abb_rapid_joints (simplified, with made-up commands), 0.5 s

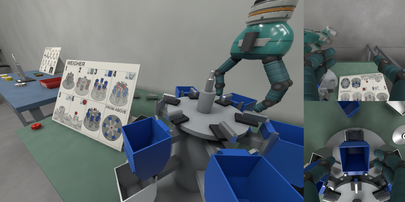R joints 67 87 -54 127 93 -86 -134, 362 -303 208, 0 -1 -100, -98 -19 0, 75, tips 0 -47 145, 12 46 147, -12 45 146. L joints 112 114 -78 119 -64 102 68, 307 414 389, 0 -1 -100, 80 60 0, 75, tips 0 47 145, 12 -45 147, -12 -45 147. Torso joints 472. Base. Head -18 26. Camera 195 -28 314, 86 -28 -44, -31 -95 0
T_ROB_R: MoveAbsJ [67.0,87.3,-53.8,126.8,92.8,-86.2,-134.4], v10, fine, tool0;
T_ROB_R: g_MoveTo 75.1;
T_ROB_R: Set_thumb [0.0,-46.8,145.2];
T_ROB_R: Set_index [11.5,45.5,146.5];
T_ROB_R: Set_middle [-11.5,45.2,146.2];
T_ROB_L: MoveAbsJ [112.1,114.2,-78.3,119.1,-64.1,102.0,68.4], v10, fine, tool0;
T_ROB_L: g_MoveTo 75.1;
T_ROB_L: Set_thumb [0.0,46.8,145.3];
T_ROB_L: Set_index [11.5,-45.4,146.8];
T_ROB_L: Set_middle [-11.5,-45.5,146.7];
Set_torso [471.6];
Set_base [0.0,0.0,0.0];
Set_head [-17.9,25.8];

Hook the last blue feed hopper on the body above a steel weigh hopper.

T_ROB_R: MoveAbsJ [69.1,94.2,-50.3,119.9,100.7,-89.8,-117.6], v150, fine, tool0;
T_ROB_R: g_MoveTo 76.0;
T_ROB_R: Set_thumb [0.0,-47.6,145.1];
T_ROB_R: Set_index [11.5,46.2,146.5];
T_ROB_R: Set_middle [-11.5,45.8,146.2];
T_ROB_L: MoveAbsJ [112.0,114.1,-78.4,119.1,-64.1,101.9,68.4], v10, fine, tool0;
T_ROB_L: g_MoveTo 75.6;
T_ROB_L: Set_thumb [0.0,47.0,145.3];
T_ROB_L: Set_index [11.5,-45.7,146.8];
T_ROB_L: Set_middle [-11.5,-45.6,146.6];
Set_base [0.0,0.1,0.0];
